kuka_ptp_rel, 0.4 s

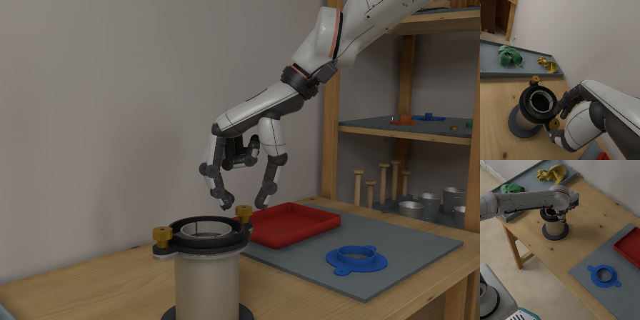R joints 5 4 111 27 52 -85, 601 70 200, 1 3 -100, 75 66 3, 34, tips 21 38 176, 34 94 178, 9 94 178, -14 58 90, -31 57 80. Torso joints 505. Base. Camera 27 574 404, 74 -64 -18, -65 -76 0

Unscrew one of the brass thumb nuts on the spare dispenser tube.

PTP_REL {A1 -5.44, A2 -5.16, A3 5.73, A4 -13.10, A5 -16.16, A6 39.54}
SET_ring({ring_x 0.2, ring_y -0.3, ring_z 3.2})
SET_little({little_x -0.2, little_y -0.4, little_z 2.6})
